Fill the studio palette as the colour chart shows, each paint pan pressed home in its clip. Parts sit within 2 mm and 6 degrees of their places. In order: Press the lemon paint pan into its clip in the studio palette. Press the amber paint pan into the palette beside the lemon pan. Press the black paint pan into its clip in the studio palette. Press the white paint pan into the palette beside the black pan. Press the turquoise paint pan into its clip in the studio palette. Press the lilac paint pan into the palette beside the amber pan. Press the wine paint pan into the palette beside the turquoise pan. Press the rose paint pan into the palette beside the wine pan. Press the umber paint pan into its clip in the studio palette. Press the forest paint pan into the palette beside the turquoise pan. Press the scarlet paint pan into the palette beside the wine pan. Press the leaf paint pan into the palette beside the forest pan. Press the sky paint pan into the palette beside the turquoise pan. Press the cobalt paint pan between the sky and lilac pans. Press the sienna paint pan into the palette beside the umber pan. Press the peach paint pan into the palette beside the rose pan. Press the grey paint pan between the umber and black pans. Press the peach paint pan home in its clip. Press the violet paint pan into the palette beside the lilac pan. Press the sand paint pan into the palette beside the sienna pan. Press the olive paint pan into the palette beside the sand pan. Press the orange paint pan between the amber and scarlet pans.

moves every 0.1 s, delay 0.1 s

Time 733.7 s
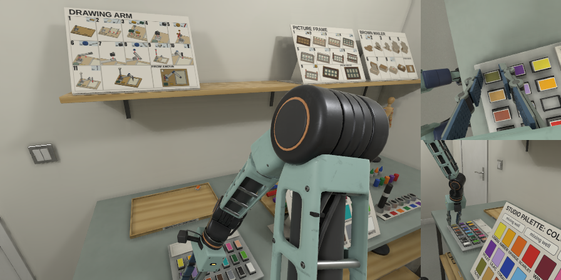C523 R481656337457589484466501594034e534519303

R499483520500508500500
R499485527500513500500
R499490531500517501496
R500492533501518501500
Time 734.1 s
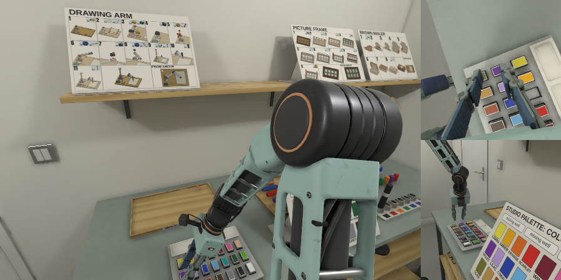C523 R481649347456589491481500598034e532516299

R501494533501518501496
R500495534501519501500
R499497534501518500500
R499497533501518500500
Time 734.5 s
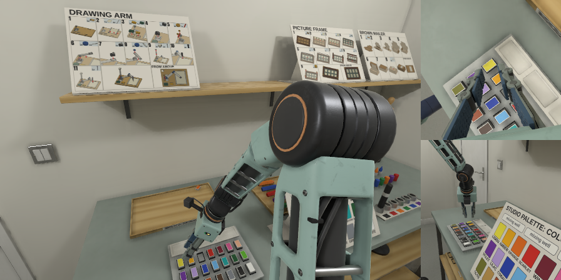C523 R481646363454589505509500600028e532517300

R500497533501518501500
R501497533501519501500
R501498533501519500500
R500498532501518500500
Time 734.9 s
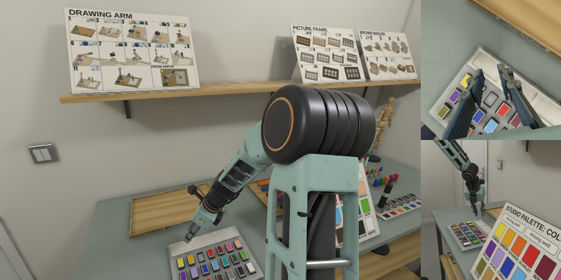C523 R482645377456588518536499593028e531518303

R499499532501518500500
R499499534501518500500
R499499534501518501500
R501499533502519501500
